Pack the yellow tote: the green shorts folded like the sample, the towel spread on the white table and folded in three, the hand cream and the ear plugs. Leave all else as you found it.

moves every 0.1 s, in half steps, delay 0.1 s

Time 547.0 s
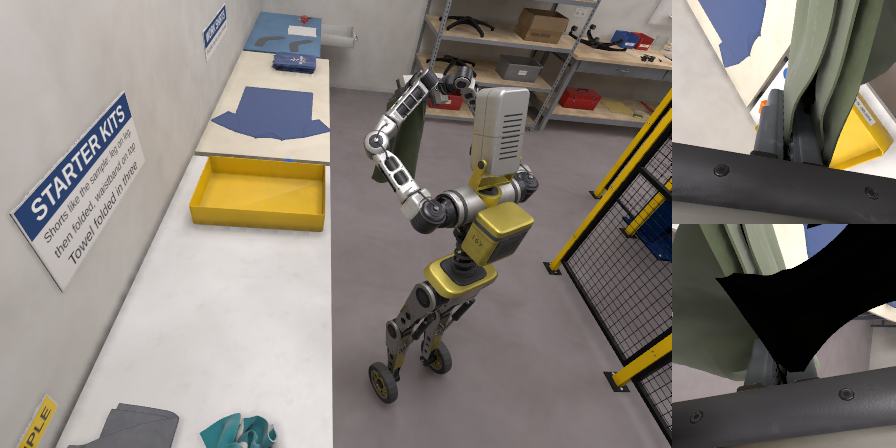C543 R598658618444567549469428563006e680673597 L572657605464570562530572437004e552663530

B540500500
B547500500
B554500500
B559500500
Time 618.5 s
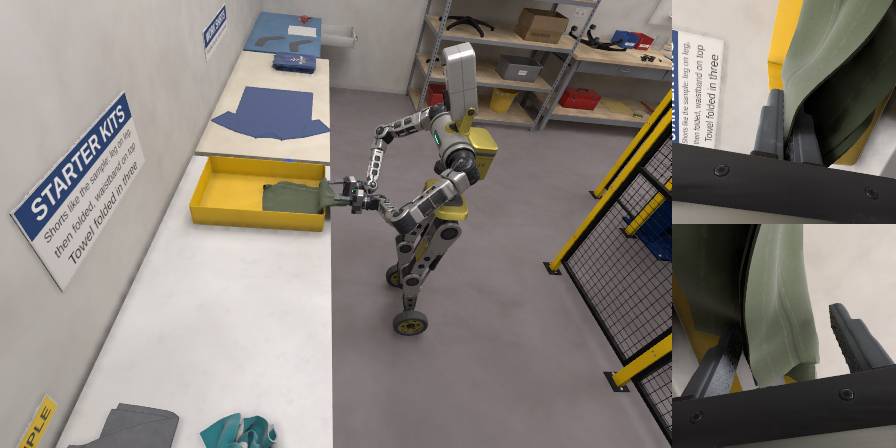C543 R520775604402501478499400500073e588734675 L527769579401507511507600500004e591731510

R502480501
R504480500500500500488
R506482501
R506484501
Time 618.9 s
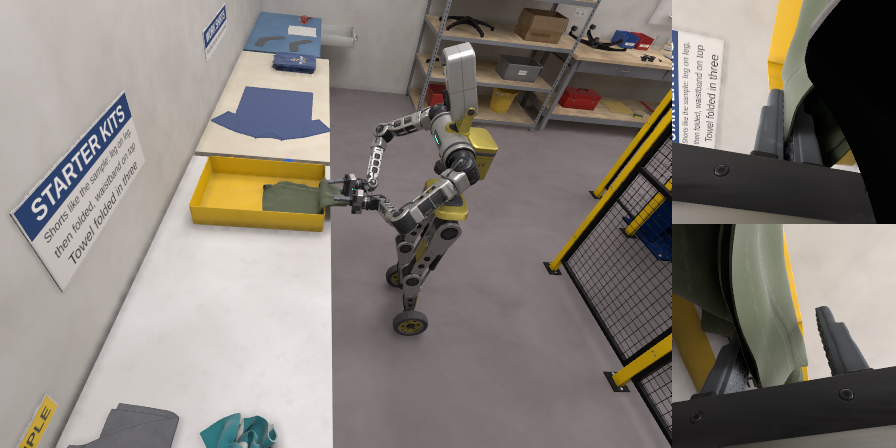C543 R521771604403502478498400500052e588732677 L527769579401507511507600500004e591731510

R503490502
hold
hold
hold
R507500500500502500488
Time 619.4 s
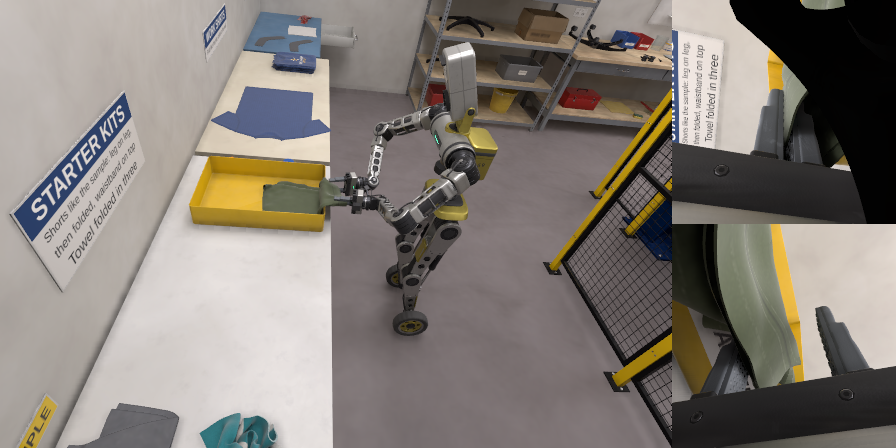C543 R521770605402501478499400500052e588732677 L527769579401507511507600500004e591731509

R513500501501502498470
R515502502
R511506505500500500487
R508508502
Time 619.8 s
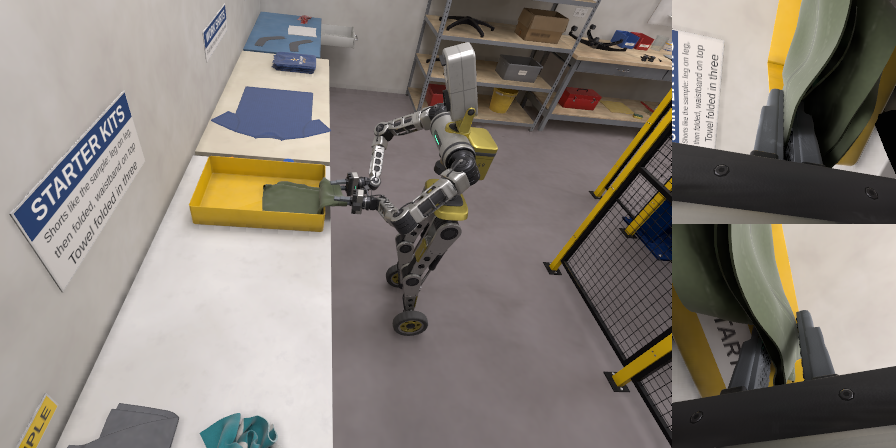C543 R524770605402502479498400500009e589733678 L527769579401507511507600500004e591731509

R504506500500500500497
R501504498
hold
hold
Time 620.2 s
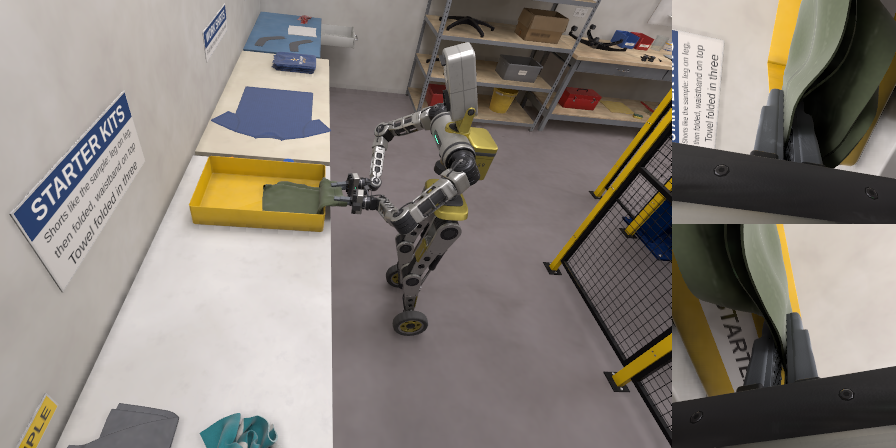C543 R524771605402502479498400500007e589733678 L527769579401507511507600500004e591731509

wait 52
R501488503499500490500e493482512
R499474506498502480500e488468523
R496464507500502474500
R494460506500502469500
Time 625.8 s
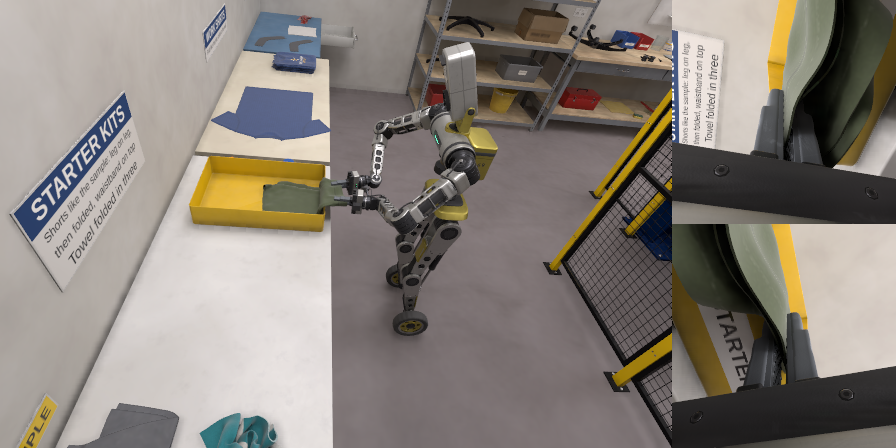C543 R524768606403512479488401500007e587728682 L527769579401507511507600500004e591731509

R494458506499502467500
R494460506499502464500
R494462506500502465500
R491464506501502468500
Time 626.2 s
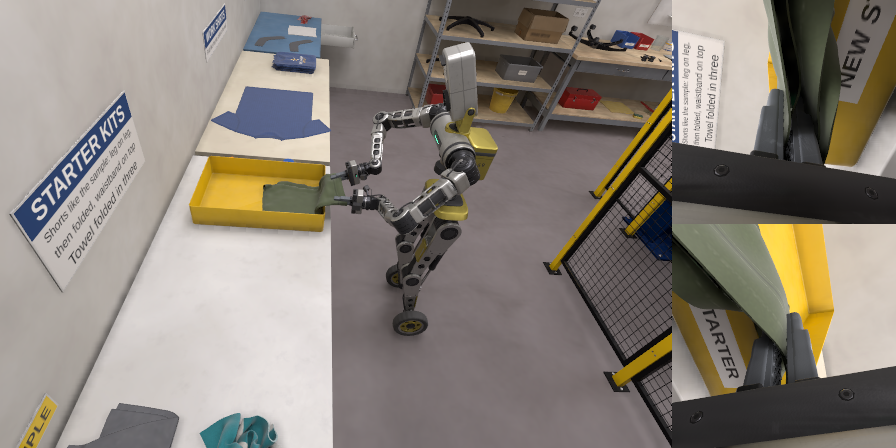C543 R523760606409536480464407500007e584718686 L527768579401506511507600500004e591731510

R490468508501504472500e482452506
R489472510499504478500e486458503
R489478510500504488500
hold
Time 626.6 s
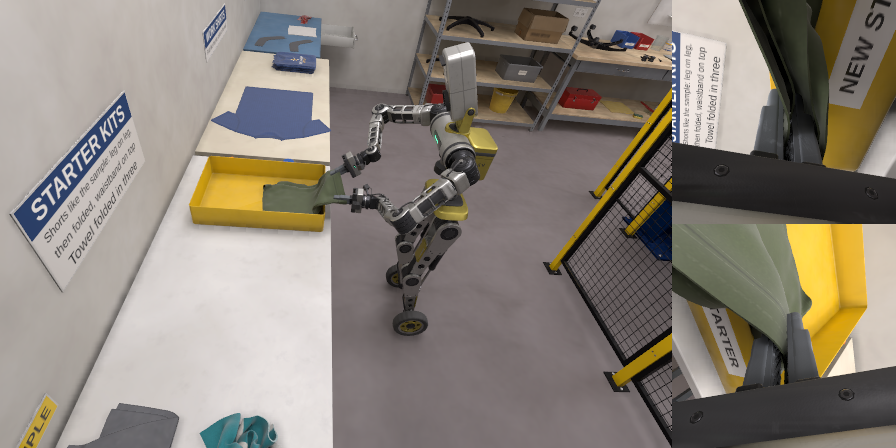C543 R523755606418553480446416499007e581711687 L527767580401506512506600501004e590731510

hold
hold
hold
R490490513501506505500 L494500487497496486500
R487486513500508507500 L483488485494494475500
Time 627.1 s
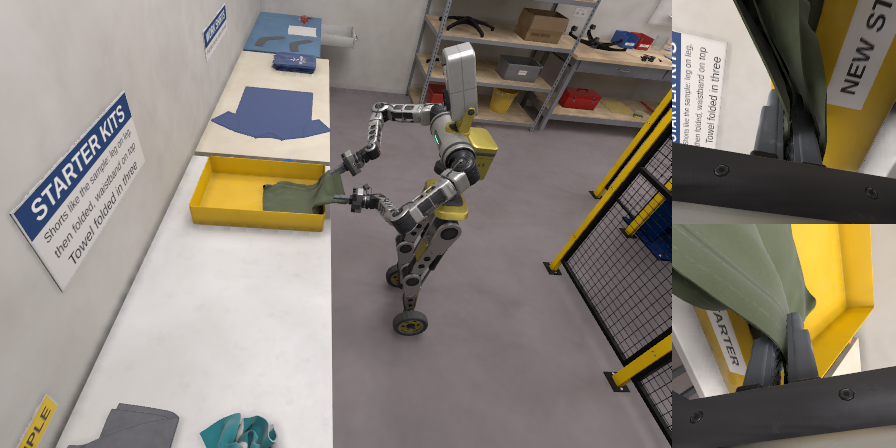C543 R522754606418554480445417499007e581710686 L527767580401507512507600501004e590730510

R484484514502510508500 L476476485494494468500
R484484511503510507500 L472470488494494464500
R485484509503510507500 L470466488495492462500
R488488509502508508500 L471464489495492462500e473446498
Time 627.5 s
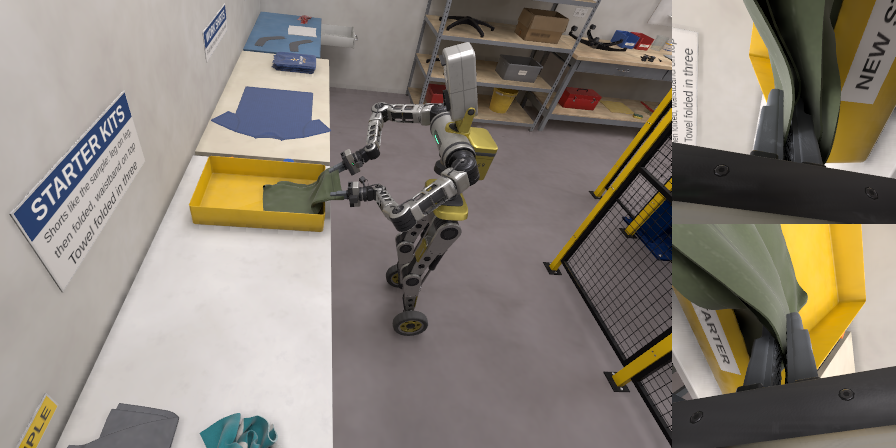C543 R520752607416552485448415500007e580710685 L521761578405530507530596499004e586722507

R490490508502508508500 L475466492495494466500e475446499
R490492508503506507500 L481470493498496473500
R492494505502504504500 L489482495499496483500
hold
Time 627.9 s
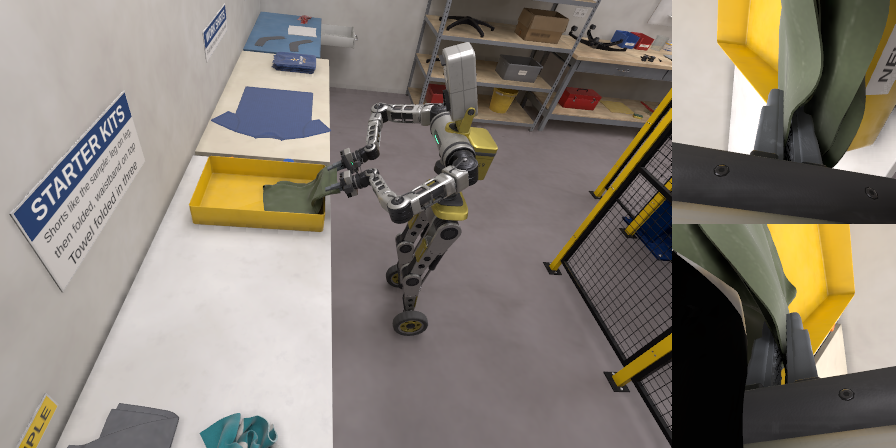C543 R518750608413549489451413501006e580710684 L516754577413550503550587499004e582713507

hold
hold
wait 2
R491486504499502497500 L491486499499500497500
R481472505500500493500 L481472500500498493500
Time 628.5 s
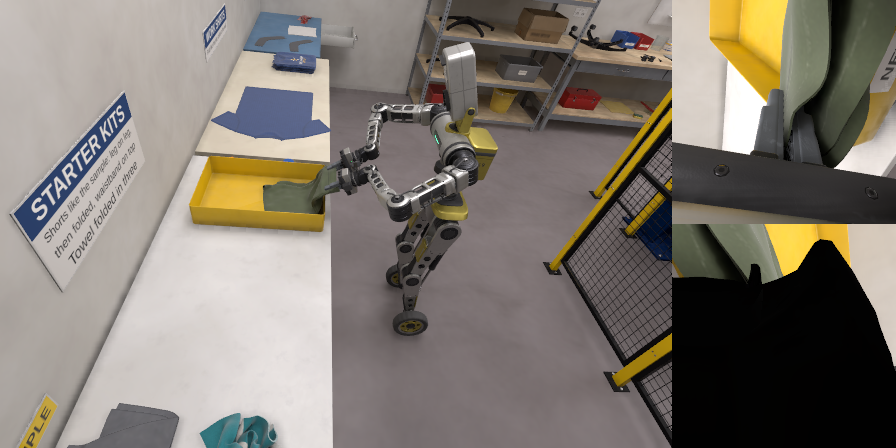C543 R518750608413549489451413501006e580709684 L516754577414551503551586499004e582712507

R472462504499500490500 L473460502499498490500
R469460505500500488500 L473458502498498487500
R469454505500500488500 L470452503498500487500
R469450505497500489500 L469450505497500489500
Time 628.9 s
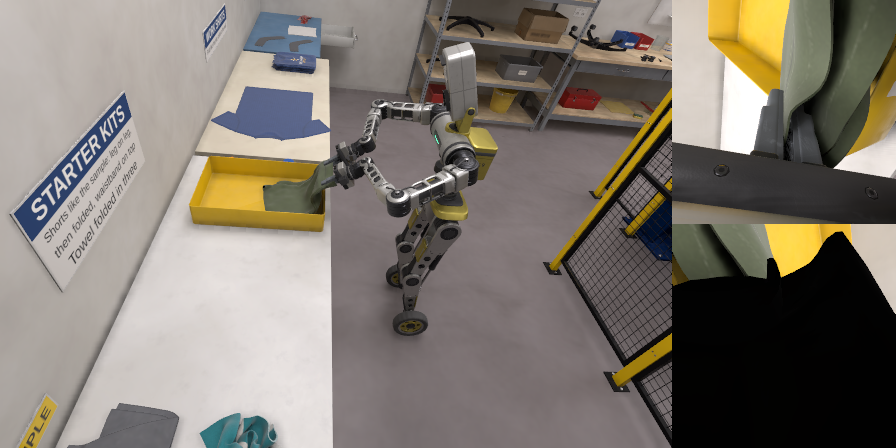C543 R512742609418556488444417501006e578703684 L511746577419558502558581499004e579706509

R467446503497500489500 L466444505499498490500
R466442505497500489500 L466440505499498490500
R466438502498500492500e492456490 L465434504498500492500e485454521
R466436502500500493500 L464432506499500495500e487452520
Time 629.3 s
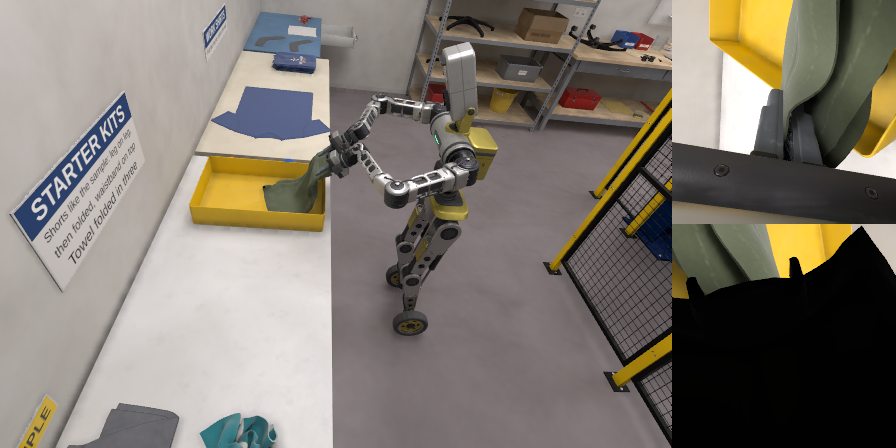C543 R505730609423562487437422502006e576695683 L503733578423564501564577498004e576698513

R466434505499500495500 L464428506499500497500
R466432505 L464426509498500499500
R467430503497500501500 L464424509
R467428503497498501500 L464424509
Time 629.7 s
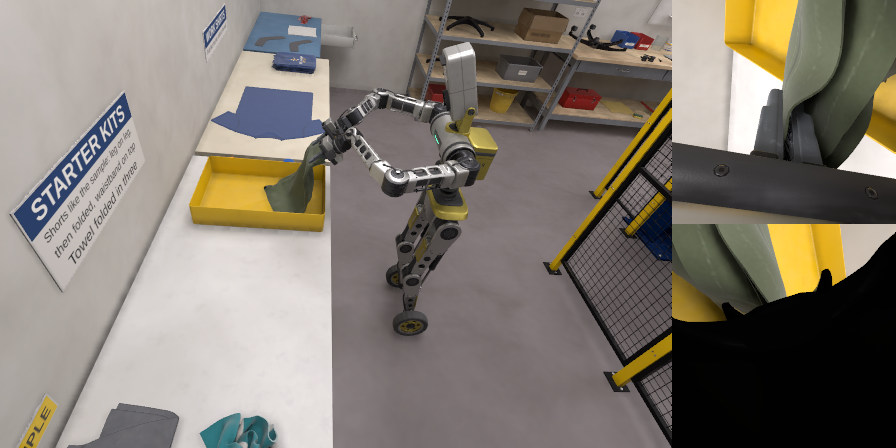C543 R498716610425564487435424503006e575687680 L495718580425566500566575498004e573689519

R466428505497500501500 L465426507497500501500
R468428506498500503500 L466426505498500503500
R470428507 L468428506497500505500
R471430506497500505500 L470428507
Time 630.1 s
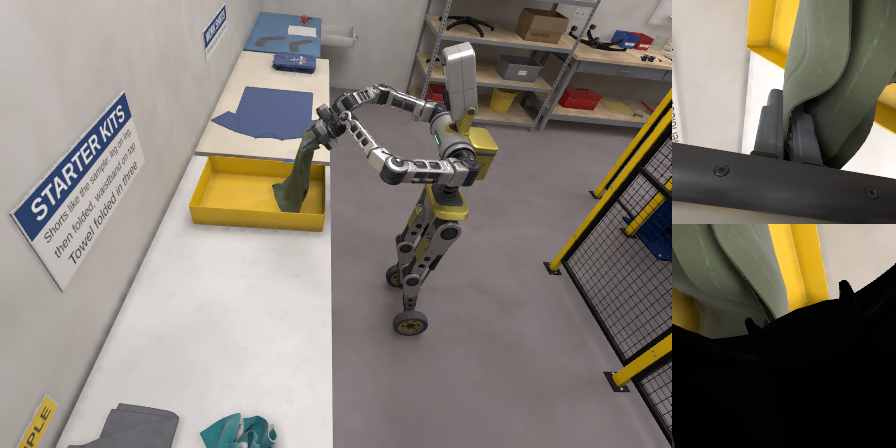C543 R491701611424564485435424503006e574681676 L488702581424565499565576497004e572681526

R473432507499502506500 L473430507499502506500
R475436506499502506500e498468480 L474434505499502506500
R478440505498502508500e499468483 L476438504499502506500
R481444505499500509500 L478442505499500509500
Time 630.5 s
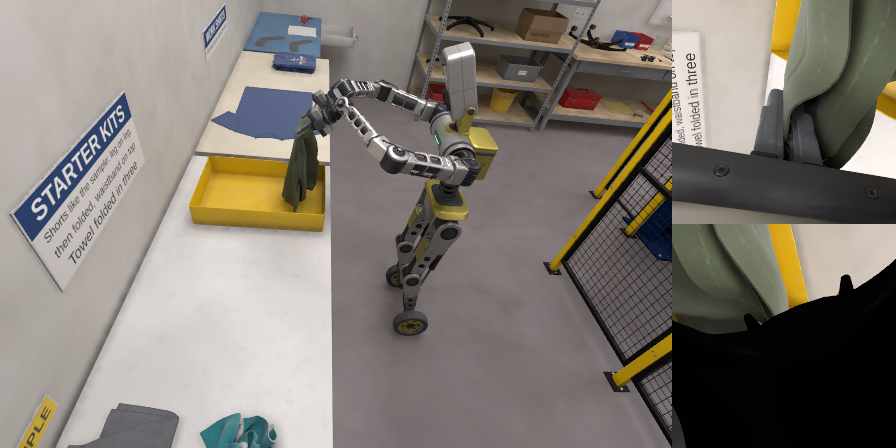C543 R485687612422561485438422505006e573675672 L482688582422562499562578495004e572675533

R481448507499500509500 L480446506499500509500
R484454504 L482454506500500507500
R490472501500502504500 L491472504500500504500
L497490501
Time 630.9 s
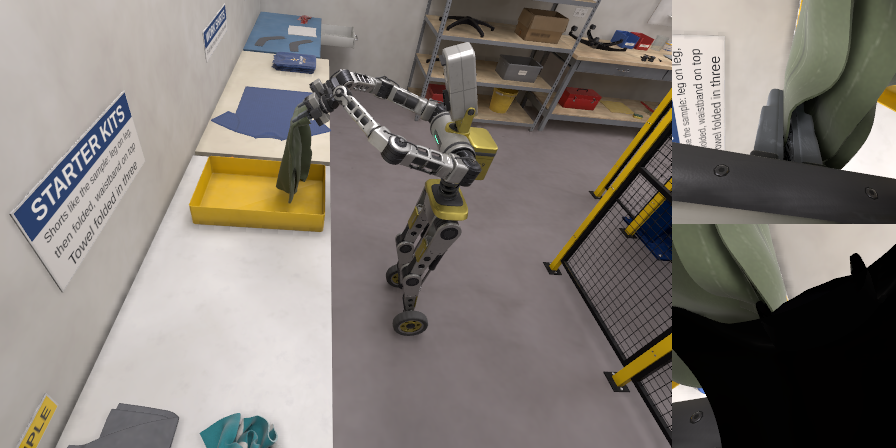C543 R481677613419557485442419506006e573671669 L478677583419558499558581495004e573671539

hold
hold
hold
hold
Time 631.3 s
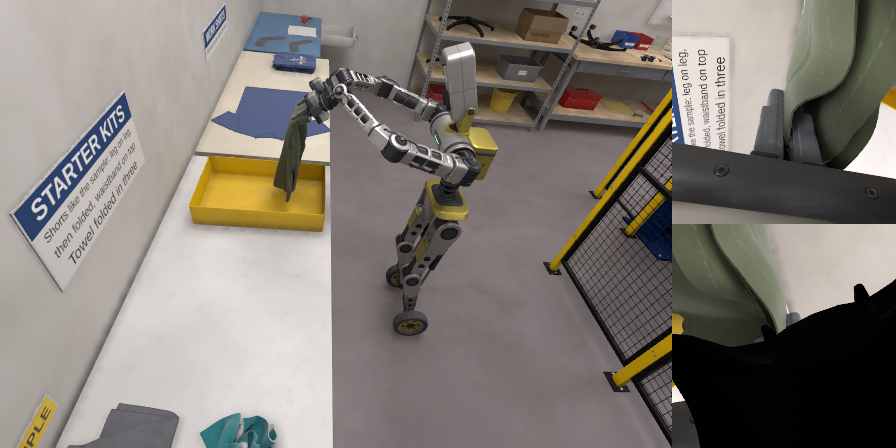C543 R481677613419556485442418506006e573671669 L478677583419558499558581494004e573670539

hold
hold
hold
hold
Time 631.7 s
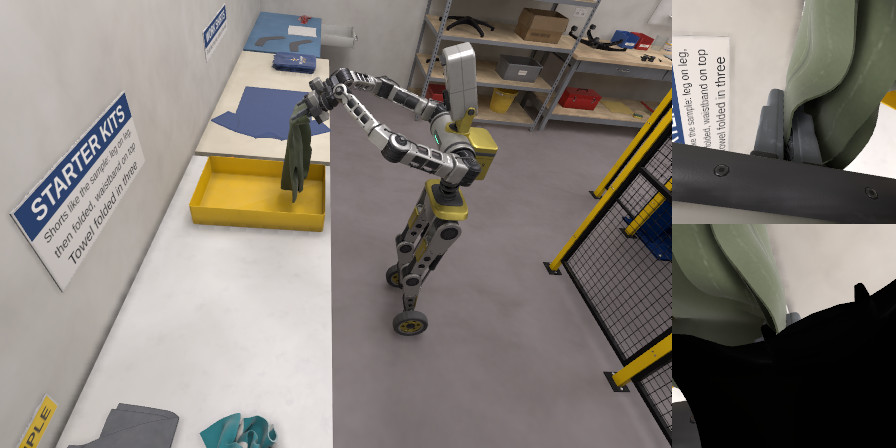C543 R481677613419556485442418506006e573672669 L478677583419558499558581494004e573670539

hold
hold
hold
hold
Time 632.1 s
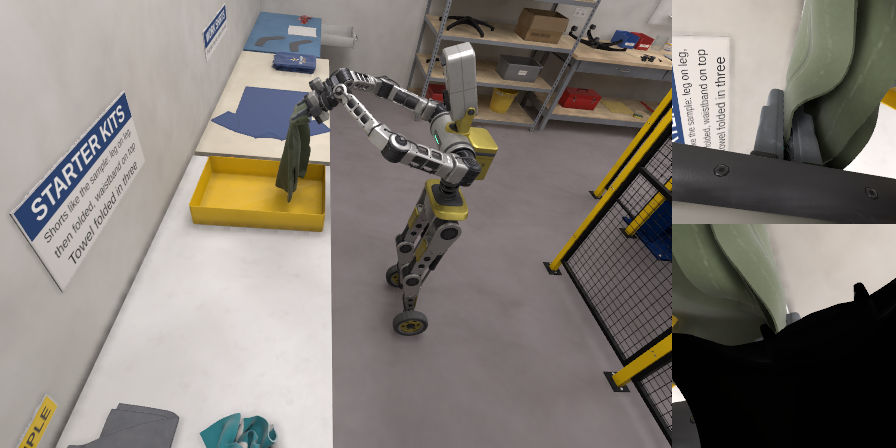C543 R481677613419556485442418506006e573672669 L478677583419558499558581494004e573670539

hold
hold
hold
hold
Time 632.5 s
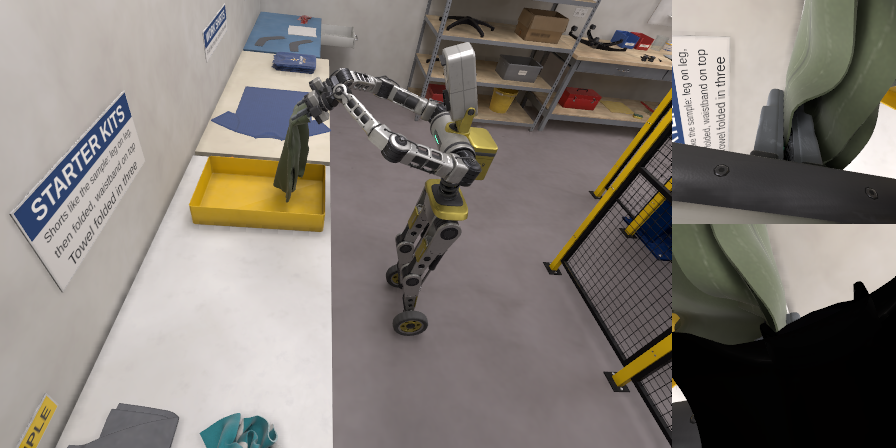C543 R481677613419556485442418506006e573672669 L478677583419558499558581494004e573670539

hold
hold
hold
hold
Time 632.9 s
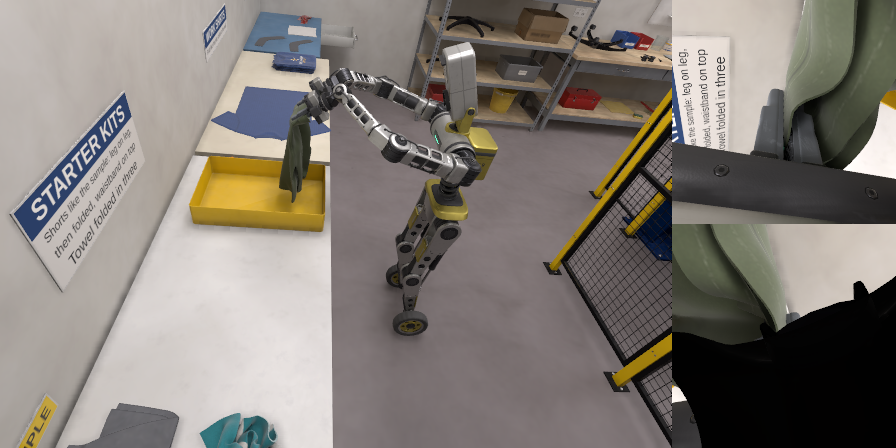C543 R481677613419556485442418506006e573672669 L478677583419558499558581494004e573670539

hold
hold
hold
hold
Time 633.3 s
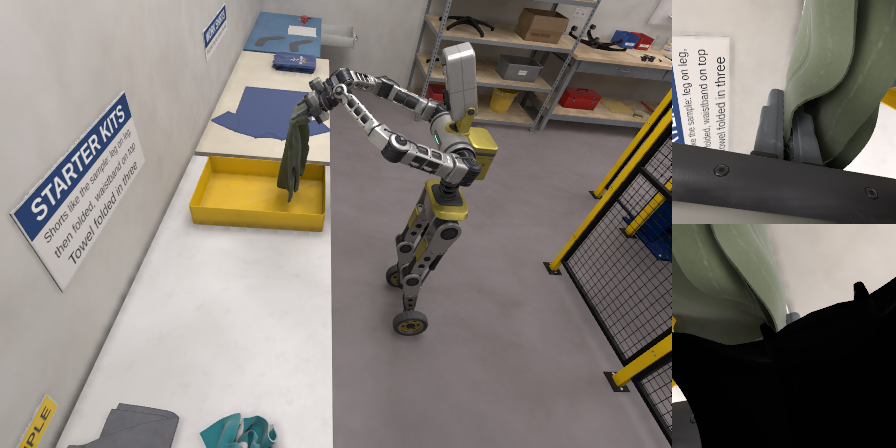C543 R481677613419556485442418506006e573672669 L478677583419558499558581494004e573670539

hold
hold
hold
hold
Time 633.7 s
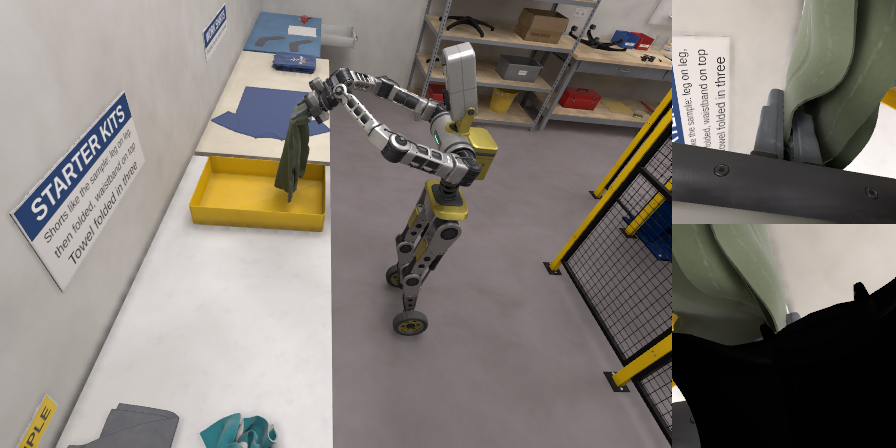C543 R481677613419556485442418506006e573672669 L478677583419558499558581494004e573670539

hold
hold
hold
hold
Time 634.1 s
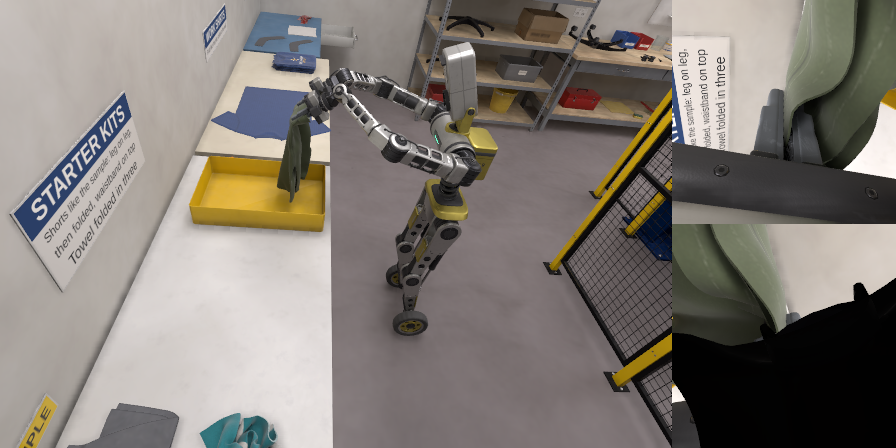C543 R481677613419556485442418506006e573672669 L478677583419558499558581494004e573670539

hold
hold
hold
hold
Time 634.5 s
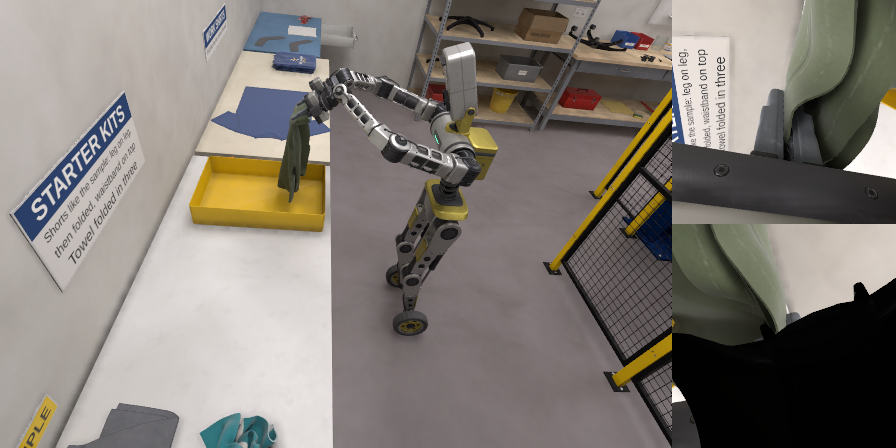C543 R481677613419556485442418506006e573672669 L478677583419558499558581494004e573670539

hold
hold
hold
hold
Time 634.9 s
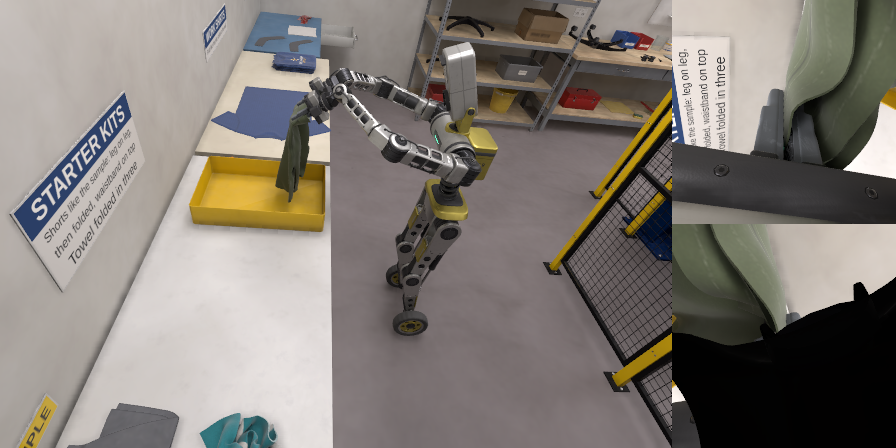C543 R481677613419556485442418506006e573672669 L478677583419558499558581494004e573670539

hold
hold
hold
hold
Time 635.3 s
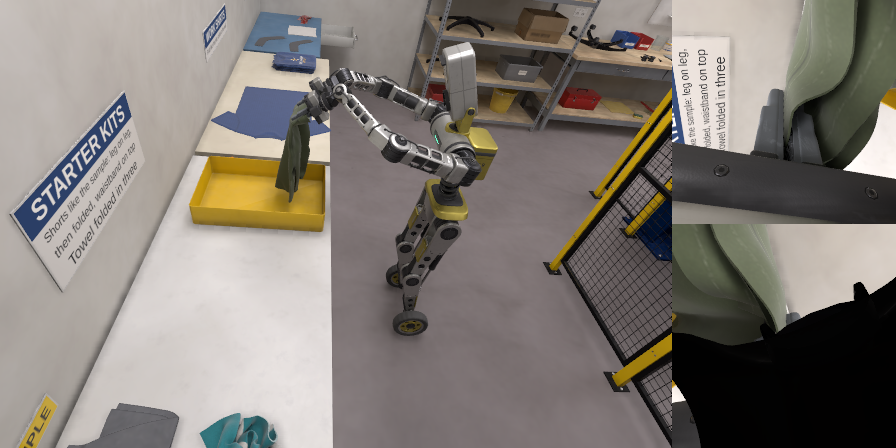C543 R481677613419556485442418506006e573672669 L478677583419558499558581494004e573670539

hold
hold
hold
hold
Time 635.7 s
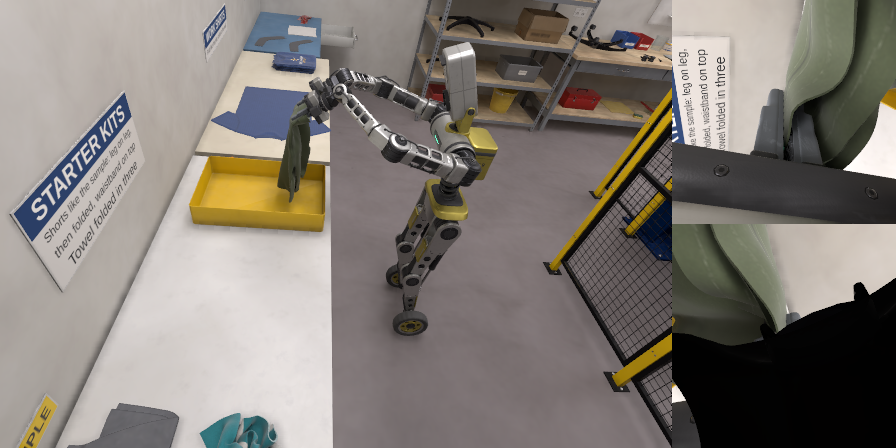C543 R481677613419556485442418506006e573672669 L478677583419558499558581494004e573670539

hold
hold
hold
hold
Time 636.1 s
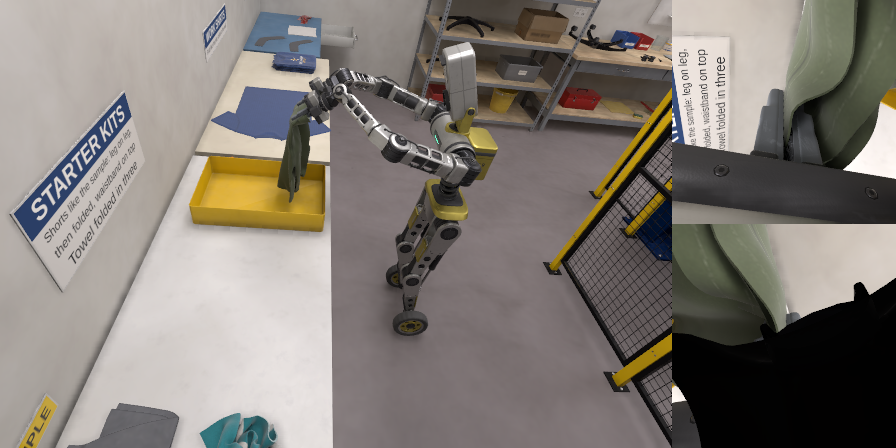C543 R481677613419556485442418506006e573672669 L478677583419558499558581494004e573670539

hold
hold
hold
hold
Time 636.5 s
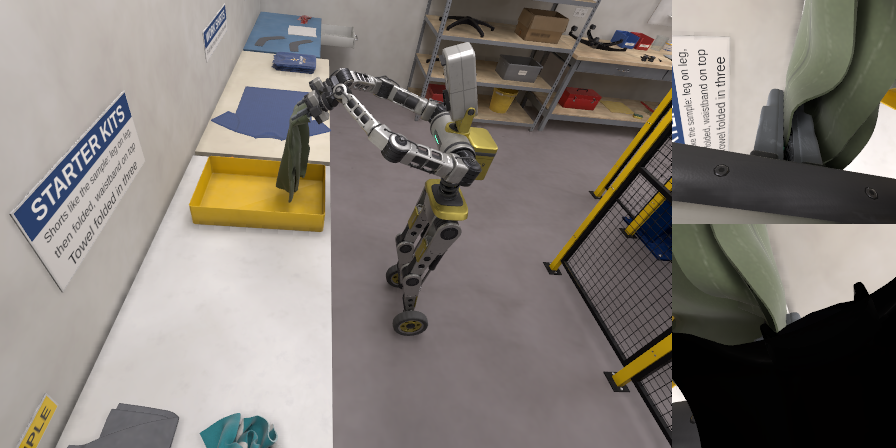C543 R481677613419556485442418506006e573672669 L478677583419558499558581494004e573670539

hold
hold
hold
hold
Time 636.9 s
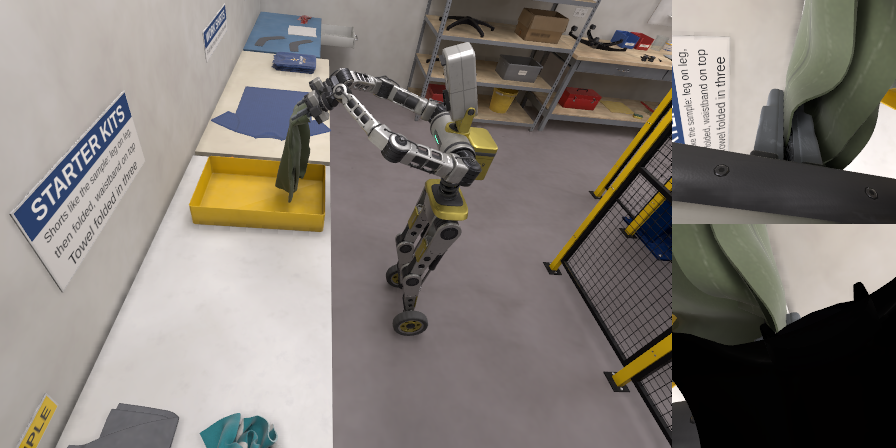C543 R481677613419556485442418506006e573672669 L478677583419558499558581494004e573670539

hold
hold
hold
hold
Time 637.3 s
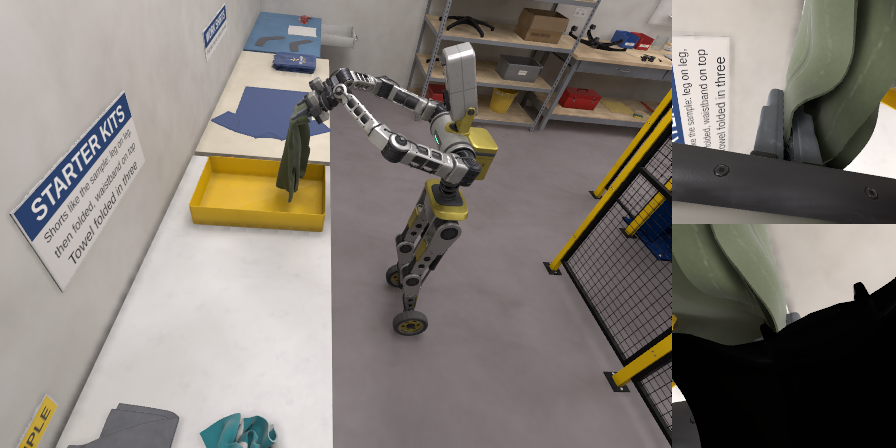C543 R481677613419556485442418506006e573672669 L478677583419558499558581494004e573670539

hold
hold
hold
hold
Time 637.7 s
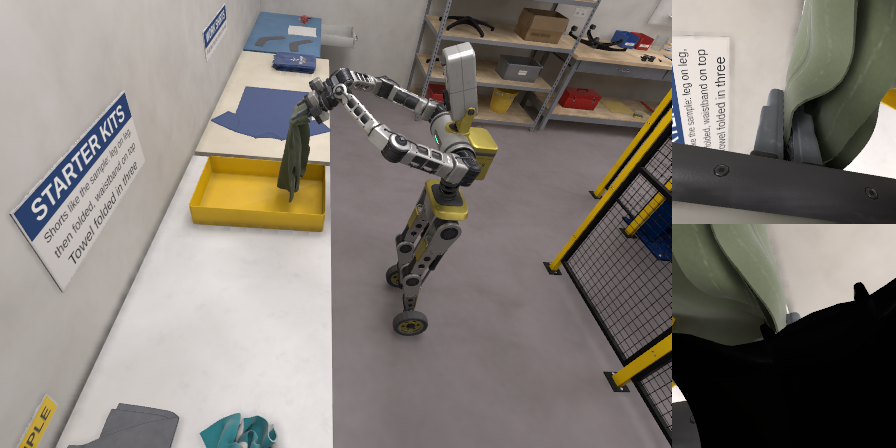C543 R481677613419556485442418506006e573672669 L478677583419558499558581494004e573670539

hold
hold
hold
hold
hold
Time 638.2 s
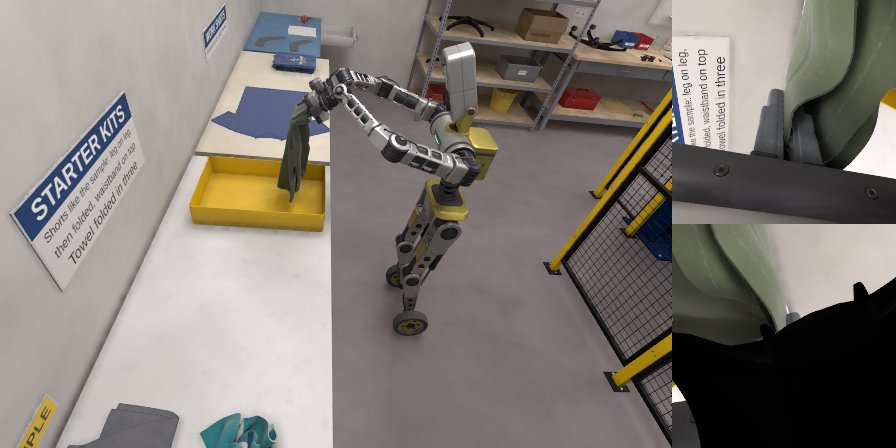C543 R481677613419556485442418506006e573672669 L478677583419558499558581494004e573670539

hold
hold
hold
hold
